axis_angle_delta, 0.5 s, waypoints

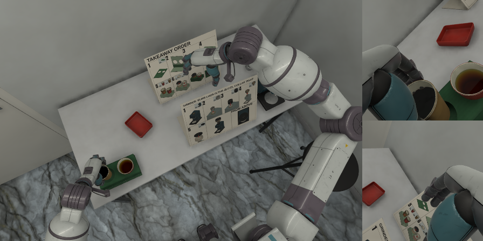R 692 -351 1253, -2 -1 -100, 86 50 -2, 100, tips 21 -2 153, 30 118 155, 6 118 154. L 647 197 933, 0 0 -100, -91 42 1, 61, tips 21 -15 153, 30 -96 154, 6 -97 154. Base. Camera 335 -29 2030, 29 -19 -94, -52 -85 1

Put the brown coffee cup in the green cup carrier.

right position: 0.0 0.0 0.0; gripper: 10.0; middle: 0.0 0.0 0.0
left position: -0.7 -0.1 -2.8; gripper: 4.6; thumb: 0.1 -1.3 -0.1; index: 0.0 0.7 -0.1; middle: 0.0 0.4 -0.1
base: 0.0 0.0 0.0
